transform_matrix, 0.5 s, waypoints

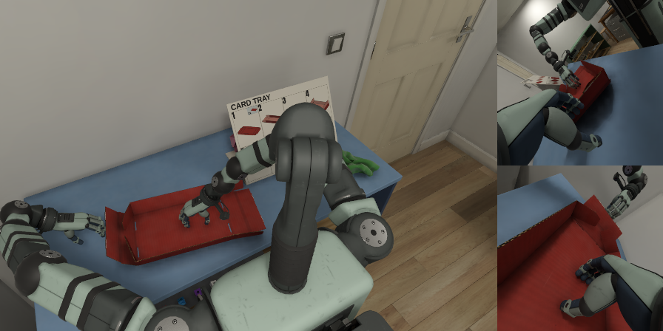R 479 38 14, 0 0 -100, 39 92 0, 47, tips 11 8 104, 18 66 105, 3 69 105, -10 70 102. L 538 339 75, -4 -21 -98, 19 96 -22, 52, tips 13 -6 105, 17 -72 106, 3 -70 105, -11 -70 102. Base. Camera -152 192 911, 62 -34 -71, -48 -88 0
right matrix: -0.920 0.391 0.001 0.479 0.391 0.920 0.001 0.038 0.000 0.001 -1.000 0.014; gripper: 0.047; thumb: 0.011 0.008 0.104; index: 0.018 0.066 0.105; middle: 0.003 0.069 0.105; ring: -0.010 0.070 0.102
left matrix: -0.981 0.191 -0.043 0.538 0.196 0.957 -0.214 0.339 0.000 -0.218 -0.976 0.075; gripper: 0.052; thumb: 0.013 -0.006 0.105; index: 0.017 -0.072 0.106; middle: 0.003 -0.070 0.105; ring: -0.011 -0.070 0.102
base: 0.000 0.000 0.000

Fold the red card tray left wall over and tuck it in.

right matrix: -0.921 0.390 -0.004 0.477 0.390 0.921 -0.001 0.037 0.003 -0.003 -1.000 0.005; gripper: 0.046; thumb: 0.012 0.010 0.105; index: 0.018 0.069 0.106
left matrix: -0.981 0.191 -0.042 0.531 0.196 0.956 -0.218 0.300 -0.001 -0.222 -0.975 0.089; gripper: 0.027; thumb: 0.014 -0.028 0.102; index: 0.017 -0.060 0.105; middle: 0.003 -0.064 0.104
